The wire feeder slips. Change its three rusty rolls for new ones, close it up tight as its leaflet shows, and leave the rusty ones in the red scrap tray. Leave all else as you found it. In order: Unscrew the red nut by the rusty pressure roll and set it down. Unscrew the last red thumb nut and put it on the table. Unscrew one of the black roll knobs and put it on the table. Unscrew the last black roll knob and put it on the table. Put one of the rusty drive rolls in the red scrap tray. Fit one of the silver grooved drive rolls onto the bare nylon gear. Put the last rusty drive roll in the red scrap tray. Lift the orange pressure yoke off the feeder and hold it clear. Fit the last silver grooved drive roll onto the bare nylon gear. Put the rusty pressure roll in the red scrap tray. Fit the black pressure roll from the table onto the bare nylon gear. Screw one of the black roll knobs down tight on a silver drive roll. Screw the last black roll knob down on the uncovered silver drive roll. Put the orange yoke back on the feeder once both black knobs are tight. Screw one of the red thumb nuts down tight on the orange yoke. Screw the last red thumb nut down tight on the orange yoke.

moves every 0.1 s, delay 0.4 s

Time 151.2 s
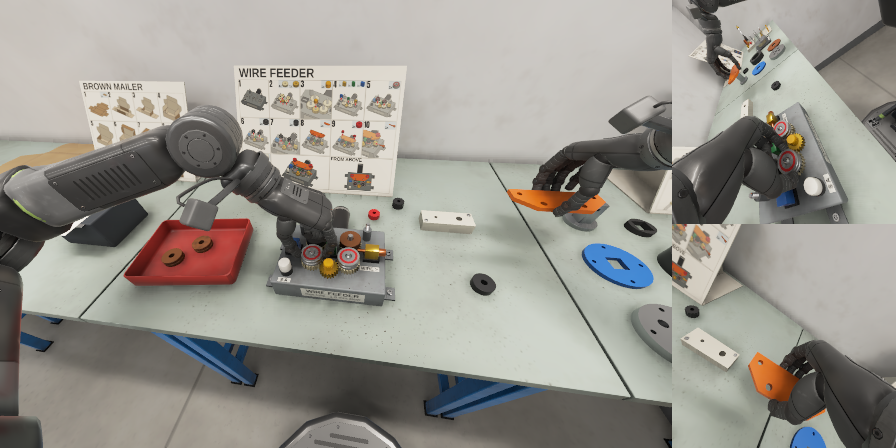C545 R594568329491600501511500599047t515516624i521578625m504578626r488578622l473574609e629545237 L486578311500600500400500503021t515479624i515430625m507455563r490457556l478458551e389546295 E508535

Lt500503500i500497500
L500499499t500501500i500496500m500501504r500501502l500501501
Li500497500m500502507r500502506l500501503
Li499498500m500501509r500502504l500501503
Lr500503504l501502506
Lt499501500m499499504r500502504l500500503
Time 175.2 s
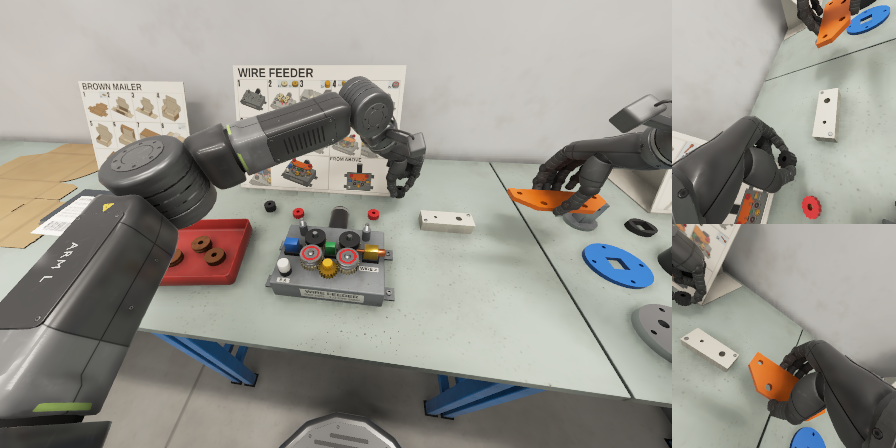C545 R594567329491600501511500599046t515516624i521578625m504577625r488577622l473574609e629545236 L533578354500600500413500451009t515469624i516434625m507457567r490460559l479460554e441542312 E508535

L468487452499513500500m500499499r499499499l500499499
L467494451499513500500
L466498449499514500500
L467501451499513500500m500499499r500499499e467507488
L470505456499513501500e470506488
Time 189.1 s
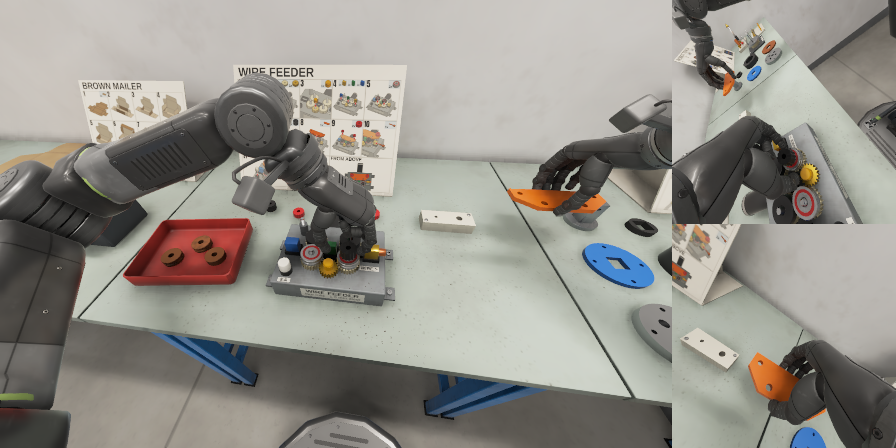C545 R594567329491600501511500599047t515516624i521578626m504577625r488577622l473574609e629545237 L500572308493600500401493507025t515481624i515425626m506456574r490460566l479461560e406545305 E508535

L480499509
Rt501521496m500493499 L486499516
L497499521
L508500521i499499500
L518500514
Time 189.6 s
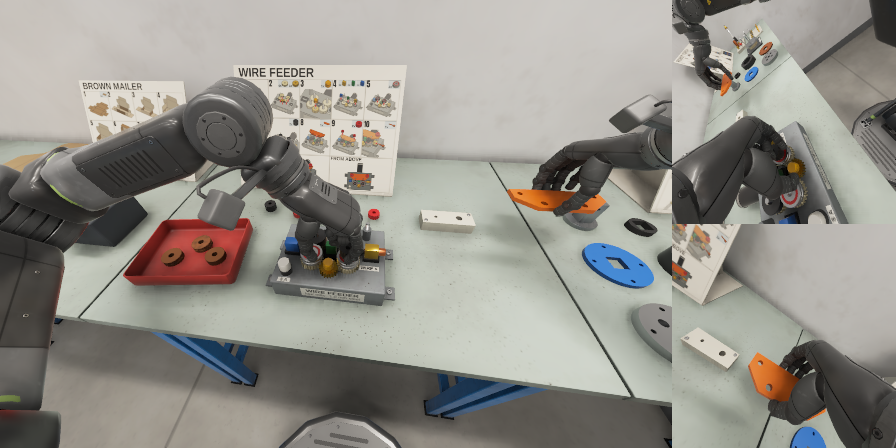C545 R594567329491600501511500599047t515516624i521578626m504577625r488577622l473574609e629545237 L493572304493600501401493507025t515481624i515425626m506456574r490460566l479461560e399545302 E508535

L523500503i498493500
L521500489i498489501
L516500478i499487501e509494504
L504500471i500489501
L491499474
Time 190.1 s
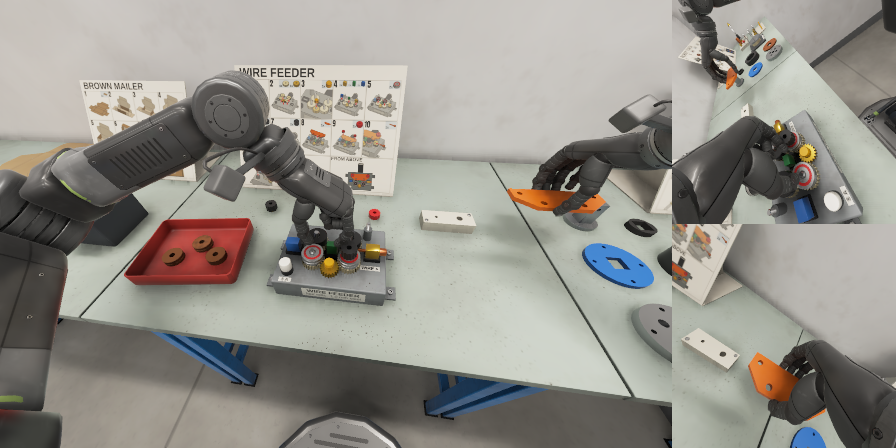C545 R595567329491600501511500599047t515516624i521578626m504578626r488577622l473574609e629545237 L493572313493600500400493507021t515481624i516434624m506456574r490460566l479461560e401547303 E508535

L479499483i501503500
L474500493i501505500
L476499508i500505500
L483499521
L497499528
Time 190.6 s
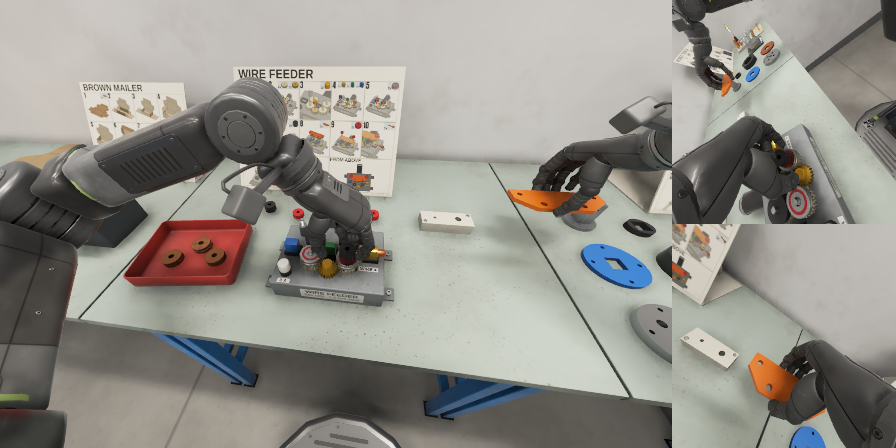C545 R594568329491600501511500599047t515516624i521578626m504578626r488577622l473574609e629545237 L497573305493600501401492507028t515481624i514420625m506456574r490460566l479461560e402545304 E508535

L511499527i500501500
Rt502521496m500493498 L523499516
L529499503e525494514
L526499487e519492510
L519499477501500499500t500498500i500503500
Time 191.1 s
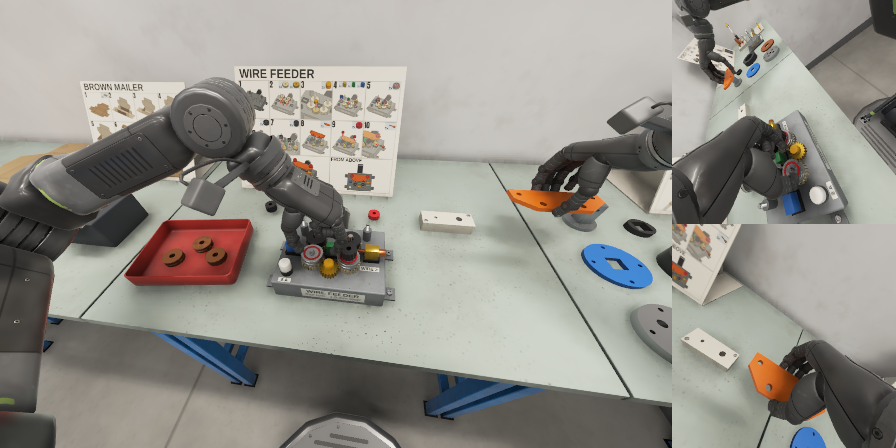C545 R595568329491600501511500599047t515516624i521578626m504578626r488577622l473574609e629545237 L489573310493600500400493507025t515481624i515425625m506456574r490460566l479461560e397547300 E508535

L509501482500500495500t500497500i500504500
L502502494500497492500t500490498i501511498m500500498r500500498l500500498
L498502501500480494500t500499500i500502500m501500500r500500501l500501500
L498500500500461498500i500498500r500500501
L499499498500451500500i499495501m500500501r500500501l500500501
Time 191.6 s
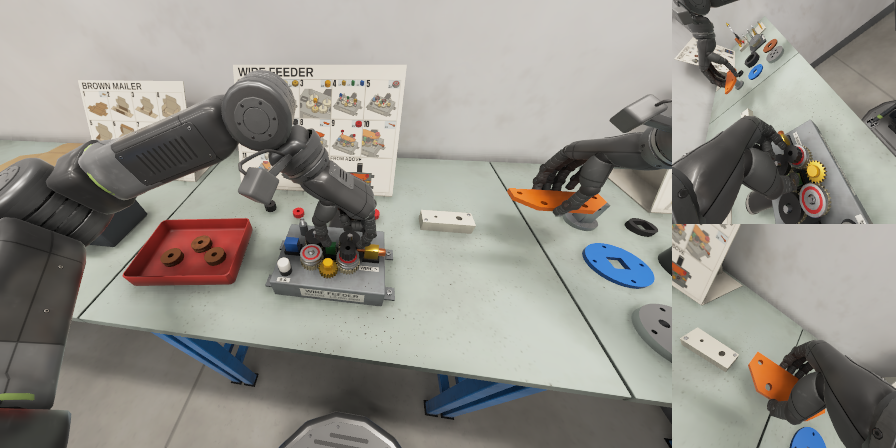C545 R594567329491600501511500599047t516516624i521578626m504577625r488577622l473574609e629545236 L501572310493600500401493507025t515481624i515426625m506456574r490460566l479461560e406545305 E508535

L500498498501448500500
L500499499501447500500
L500499500500447499500e531471508
L500499500500446499500
L499498499500445500500
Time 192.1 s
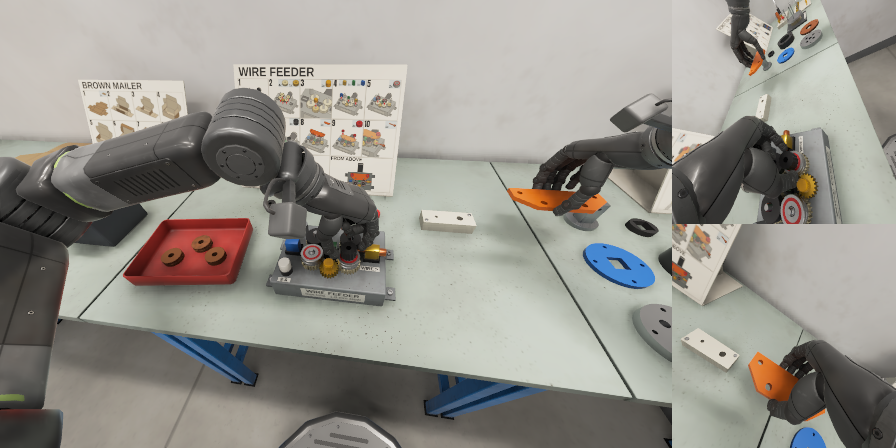C545 R594567329491600501511500599047t516516624i521578626m504577625r488577622l473574609e629545236 L502573308499600499407499464020t515478624i515429625m507456574r490460566l479461560e403542303 E508535

Re500499501 L499499498500445501500e553458502
L499499498500445501500e554441488
L499498499501444501500e554431475
L498498499500445501500t500498500i500502500e552447474
L498498500500444501500t500495500i500505500e549462476
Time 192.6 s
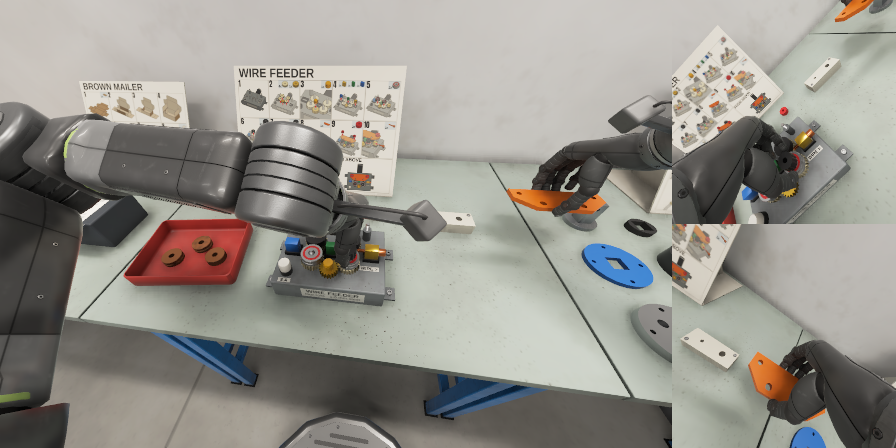C545 R594568329491600501511500599047t516516624i521578626m504577625r488577622l473574609e629545237 L502574309501600499473500404021t515478624i515428625m506456574r490460566l478461560e418529307 E508535

L498499500500446500500i500505500e545472477
L499498500500463500500t500496500i500506500e531481482
L499498499500483500500t500497500i500506500
Lt500497500i500501499
Lt500497500i500500499
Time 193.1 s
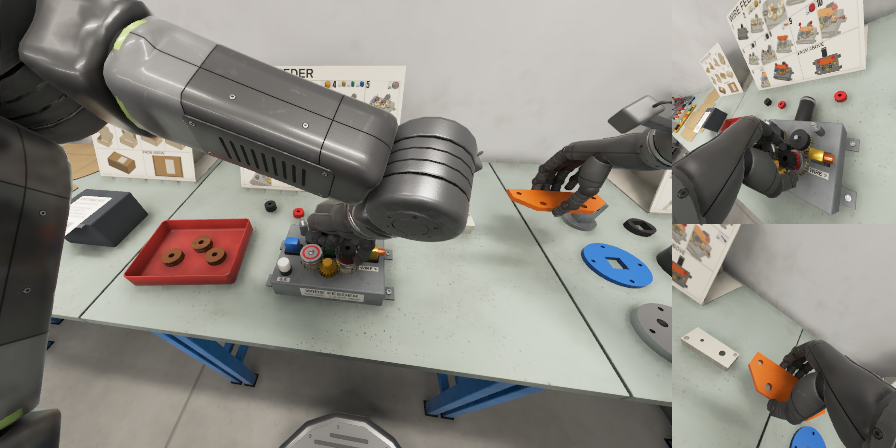C545 R594568329491600501511500599047t516516624i521578626m504577625r488577622l473574609e629545237 L501574309500600500564500423019t515477624i515430626m506456574r490460566l478461560e443503297 E508535

Rt500521496 Lt499498500i500506499
Lt500490497i501515497m500500498r500499498l501500498
Lt501482494i503523493m500500497r500500497
L499499499500508500500t502479493i504526491m500500497r500500497l501500497
L500499498500529500500t501479493m500500497r500500497
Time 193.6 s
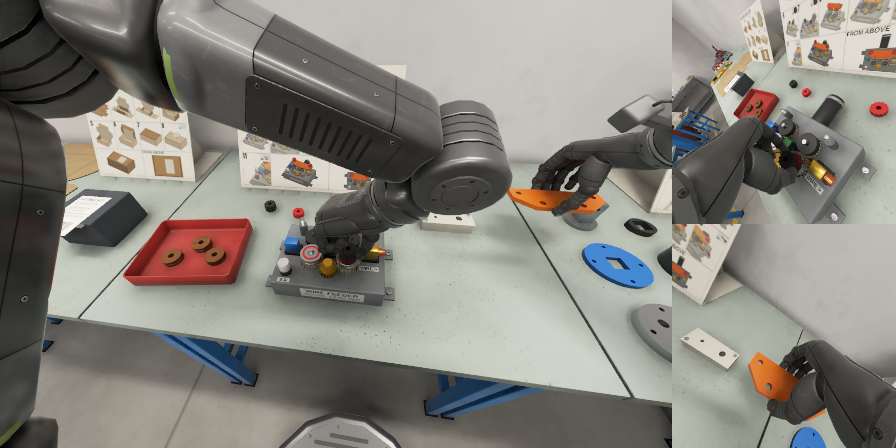C545 R594567329491600501511500599047t516516624i521578626m504577625r488577622l473574609e629544237 L501573309500600500586500448013t516472624i515433625m506456574r490460566l478461560e450498292 E508535

L499499498500548499500t501479493m500500497r500500497l501500497e468498501
L499499499500557499500m500500497r500500497
L499499499500559499500m500500497r500500497l500500498
L500499499500560500500m500500497r500500497l500500498e444515504
L500499499500555500500
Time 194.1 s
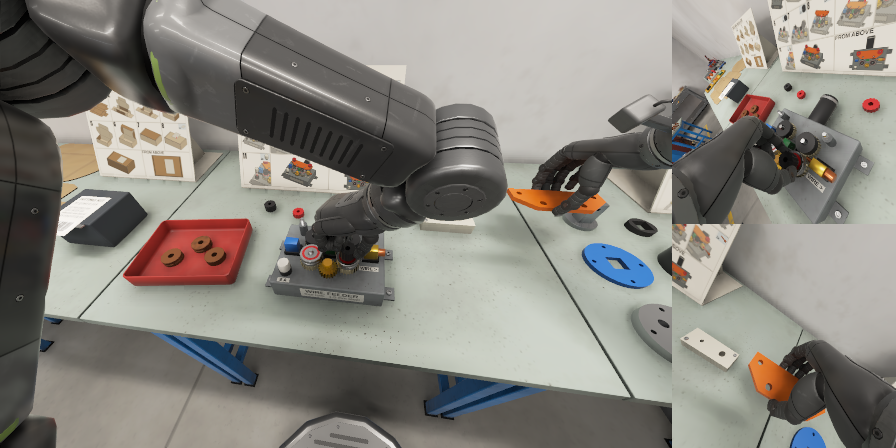C545 R594568329491600501511500599047t516516624i521578626m504577625r488577622l473574609e628544237 L501573309499600500576500435010t516471624i515435626m506456571r490460563l479461557e448498292 E508535

L500499499501545499500m500500497r500499498l500499498
L499499499500536499500t500483495i503519494m500500497
L499499499500531499500t499490497i502512497r499499498e469518499
L499499499500530500500i502511497m500499498r499499499l500499499
L499499499500530500500
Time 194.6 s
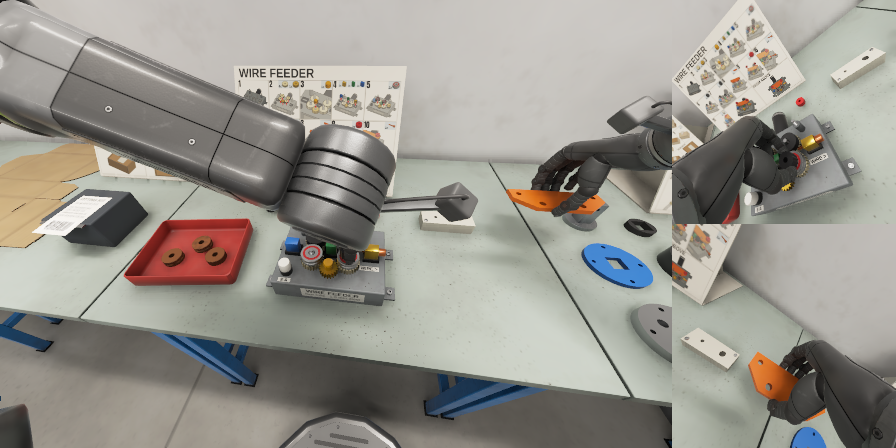C545 R594568329491600501511500599047t516516624i521578626m504577625r488577622l473574609e629545237 L502574309499600500487499401010t516471624i515436626m506456566r491460559l479461553e423502295 E508535

L499499499500531500500r500498499l500499499
L499499499500530499500
L499499499500530499500
L499499499500531500500e489519503
L499499500500531500500
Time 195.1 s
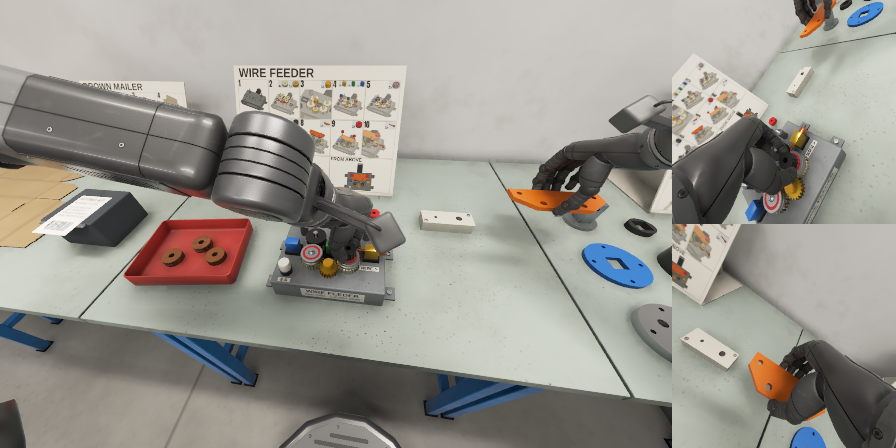C545 R594568329491600501511500599047t516516624i521578626m504577625r488577622l473574609e629545237 L502573309499600500435499424012t516472624i515436626m506455562r490459557l478459552e407512295 E508535

L499499500500531500500
L499499500500531500500t498489497i502511497
L499499499500531500500t497486496i502513496
L499499499500531500500t497484495i502516495e508518511
L499499499500531500500t497482494i503518494
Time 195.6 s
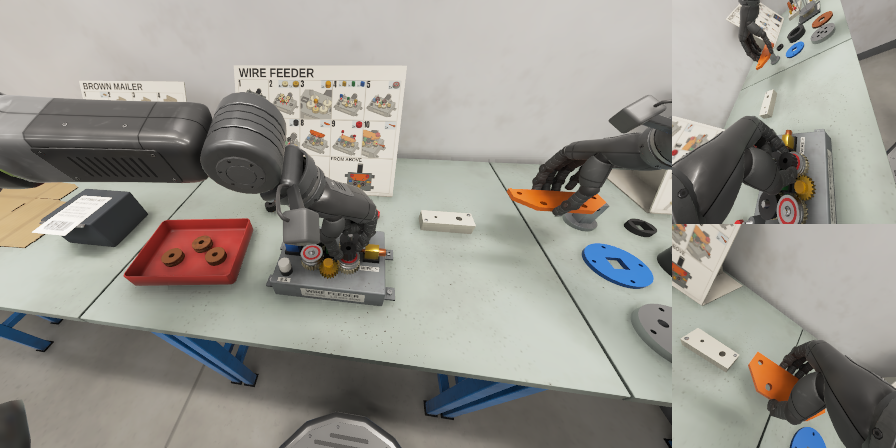C545 R594567329491600501511500599047t516516624i521578626m504577625r488577622l473574609e629545237 L502573308500600500405499468011t517472624i515436625m506455562r490457556l478459551e401522297 E508535

L499499499500531500500t497480494i503520493
L500499499500532500500t497478493i504522492e519513513
Rt499521496i499488498 L499499499500531500500t496478493
L499499498500531500500t494479493
L499499498500527500500i504523492
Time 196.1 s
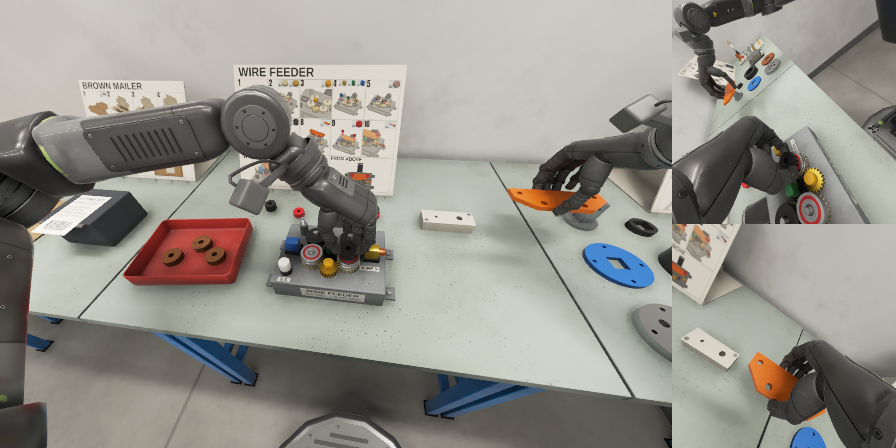C545 R594567329491600501511500599047t516516624i521578626m504577625r488577622l473574609e629545237 L502573308500600500402500520010t518471624i515437625m506455562r490457556l478459551e403532301 E508535

L499499499500493500500e495496497
Lt491480493i504523491
hold
hold
hold
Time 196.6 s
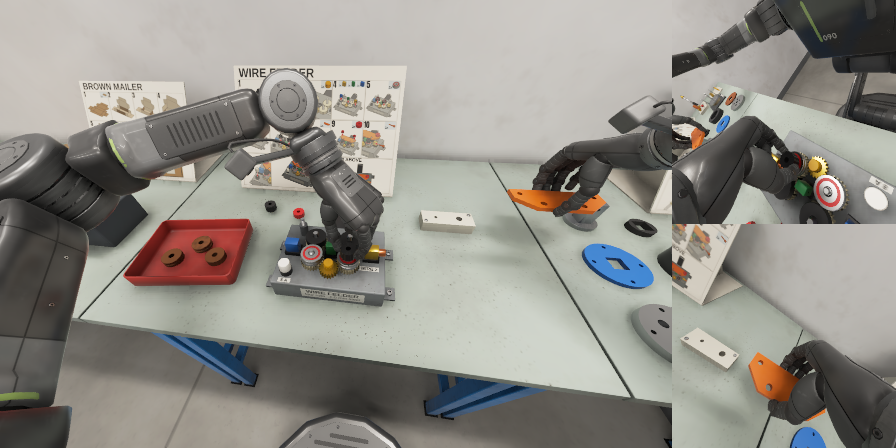C545 R594568329491600501511500599046t515516624i521578625m504577625r488577622l473574609e629545236 L502574309500600500425500566009t521470624i515436626m506455562r490457556l478459551e413538307 E508535

Lt496486496i503515495
Lt499497499i501503499
Lt500501500i500499500
Li500499500
Lt499502500i500498500
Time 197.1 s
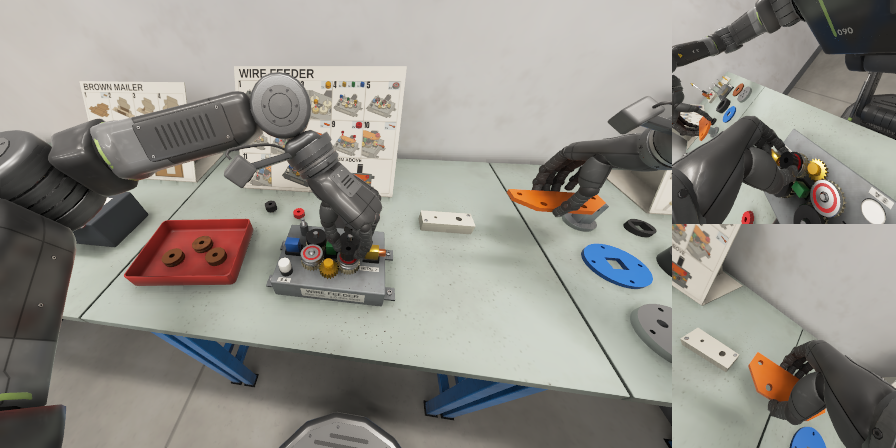C545 R594568329491600501511500599046t515516624i521578625m504577625r487577622l473574609e629545237 L502574309500600500415500553010t518471624i515437625m506455562r490457556l478459551e409537306 E508535

Lt499502500i500498500
Lt498506500i500493500m500500502r500501502l500501501
Lt498505500i500495500m500501506r500503503l501503503
Lt498503500r500502506l501502505
Lt498500500m500500506r500501504
Lm500500506r500500503l500500502
Lm500500502r500500502l500499503
Lm500500502r500500502
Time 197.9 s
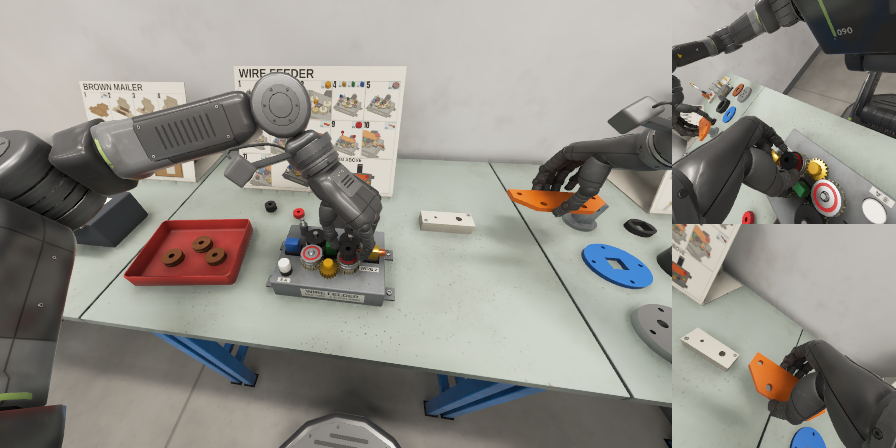C545 R594568329491600501511500599046t515516624i521578625m504577625r487577622l473574609e629545237 L502574309500600500416500554020t517477624i515429626m506455564r490459558l478460552e409537306 E508535

Lm500500502r500500502l500500503
Lr500500502
L499498499r500500502
L498491500500498500500m500500501r500500502
L496481503500496500500t500501500
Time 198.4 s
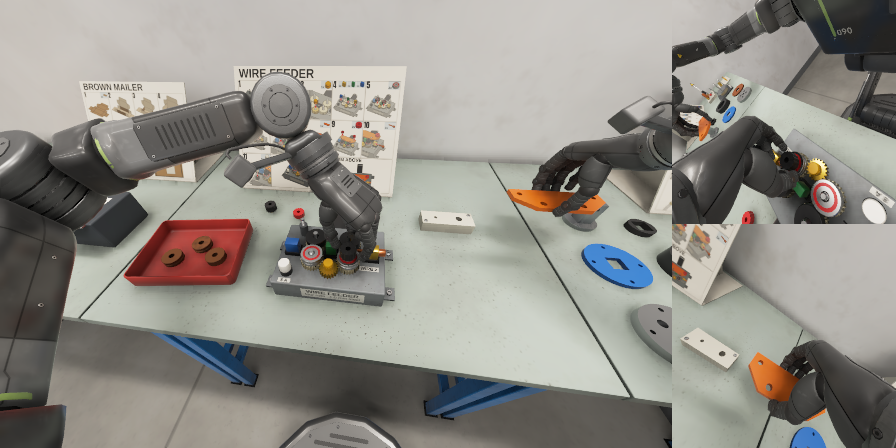C545 R594568329491600501511500599046t515516624i521578625m504577625r487577622l473574609e629545237 L502574309500600500416500554020t515478624i515429626m506456571r490460563l478460558e409537306 E508535

L487477512500493500500t500502500i500498500
L476480523500490500500
L467488534500489500500
L462495540500489500500
L460499543500489500500e483504491
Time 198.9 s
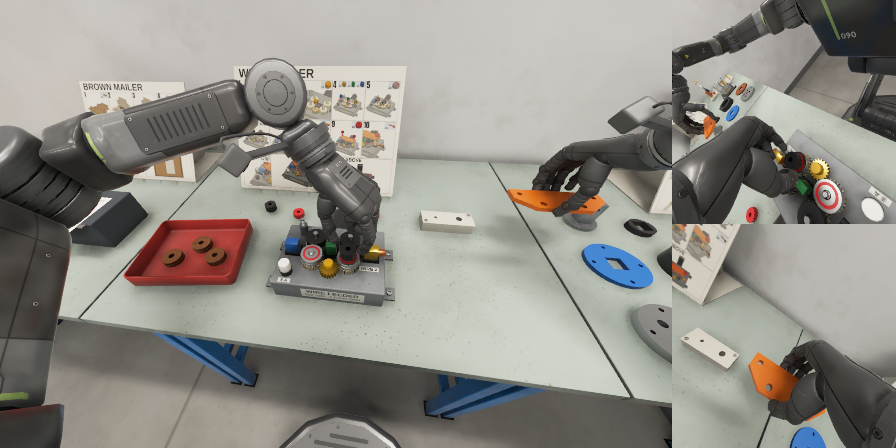C545 R594568329491600501511500599046t515516624i521578625m504577625r487577622l473574609e629545237 L501569310500600500414500551020t515478624i515428626m507456574r490460566l478461559e409535305 E508535

Rt501521496 L459500543501489500500e486501492
L459501542501489500500
L460506541501489500500
R499497499 L463513539500489501500
L464520538500489501500
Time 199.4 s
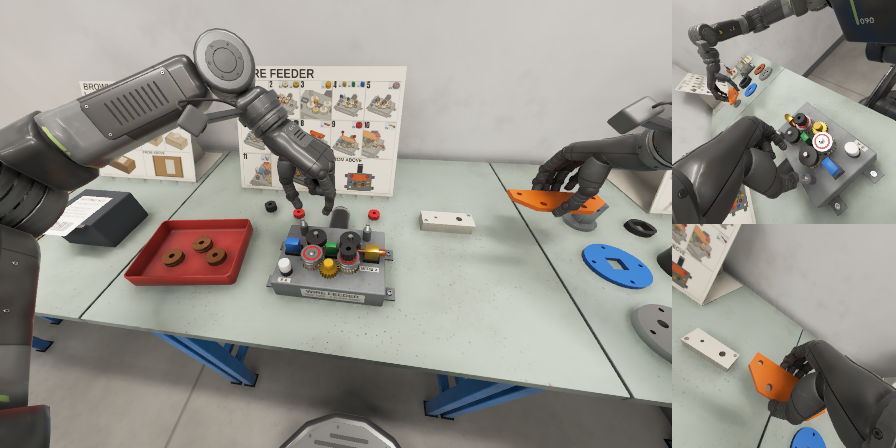C545 R594568329491600501511500599046t515516624i521578625m504577625r487577622l473574609e629545237 L484565329500600499406501533023t515479624i515427626m507456574r490460566l478461559e400536301 E508535

L466527536500490501500e496510498
L467532534501489500500
L474530526501491500500
L483526516501494500500
L492516507501497500500
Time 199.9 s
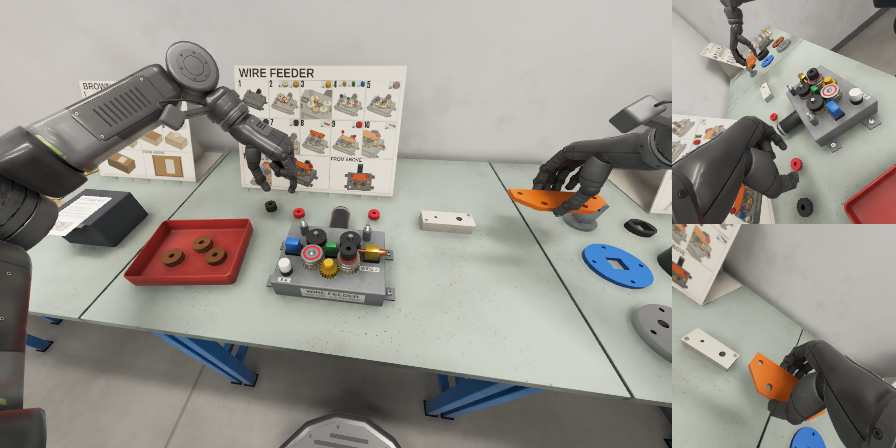C545 R594567329491600501511500599046t515516624i521578625m504577625r487577622l473574609e629545236 L466572350500600499401500515023t515479624i515427626m507456574r490460566l478461559e396539299 E508535

L497506502
hold
hold
hold
hold
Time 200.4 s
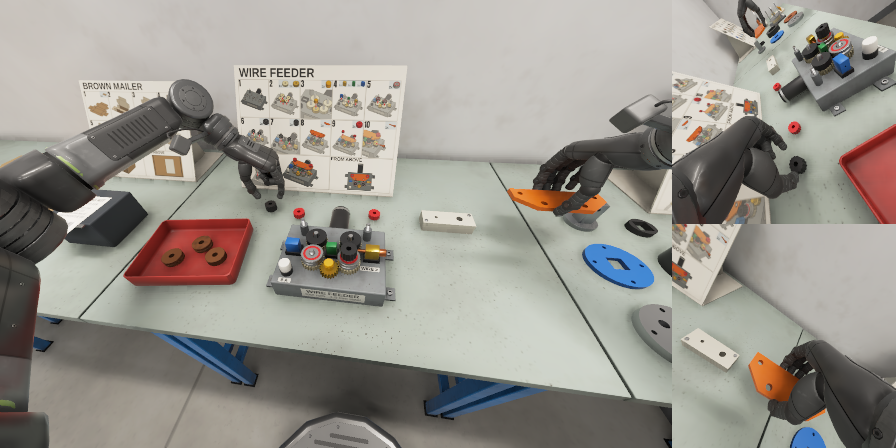C545 R594567329491600501511500599046t515516624i521578625m504577625r487577622l473574609e629545236 L457584360500600500400500503023t515479624i515427626m507456574r490460566l478461559e394545298 E508535

hold
L500499499
L501499499
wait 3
L499507498
L498514497t500497500i500504500
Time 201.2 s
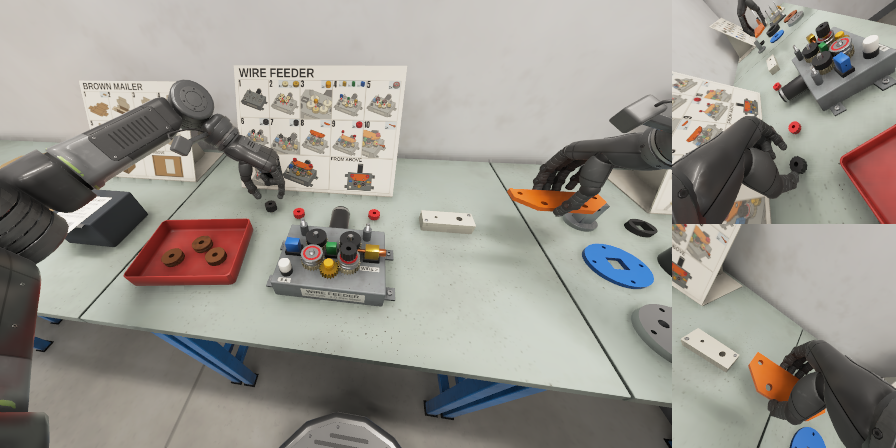C545 R594567329491600501511500599046t515516624i521578625m504577625r487577622l473574609e629545236 L457584360500600500400500503023t515479624i515427626m507456574r490460566l478461559e394545298 E508535

L498517497t500495500i500506500
L499514498t500495500i500506500
L499509499t500496500i500506500
Lt500496500i500506500
Lt499496500i500507500
Lt499500500i500503499
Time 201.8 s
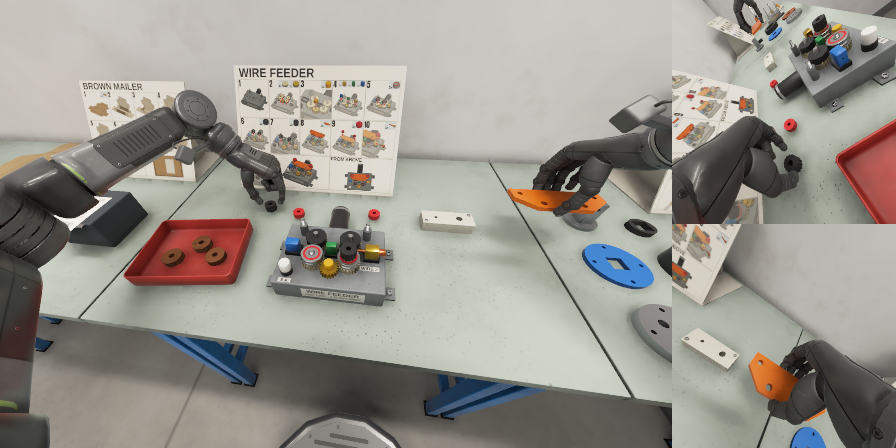C545 R594567329491600501511500599046t515516624i521578625m504577625r487577622l473574609e629545236 L457589360500600500400500503019t515477624i515430626m507456574r490460566l478461559e393547298 E508535

Lt500494499i501508498m500500499r500500499
Lt501488497i502512496m500500497r500500497l501500497
Lt502484495i502514495
Lm500500497r500500497
Lt501484496i502515496m500500497r500500497l501499498
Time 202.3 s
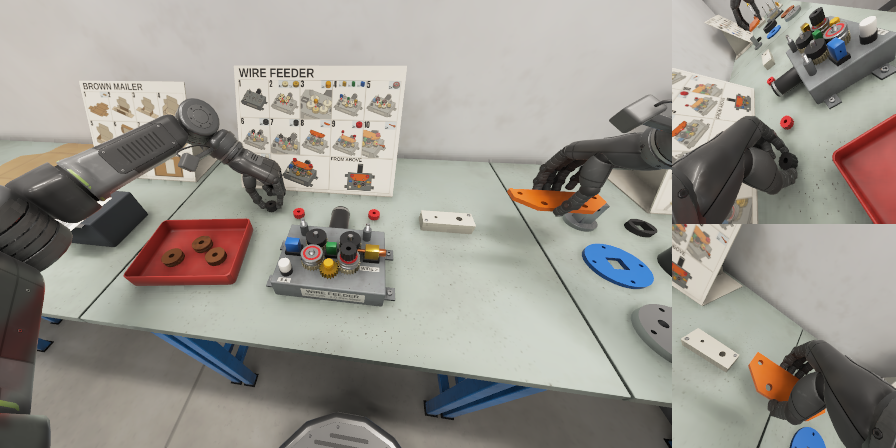C545 R594567329491600501511500599046t515516624i521578625m504577625r487577622l473574609e629545236 L457592360500600500400500503013t515474625i515436626m507456574r490460566l478461559e393549298 E508535

L500492498m500500497r500500497l501499498
L501481497500499500500t500485496m500500497r500500497l500500498e501489500
L504468492m500500497r500500497l500500498
L509460484
L515458475500499500500i503516494m500500497r500499497l500499498
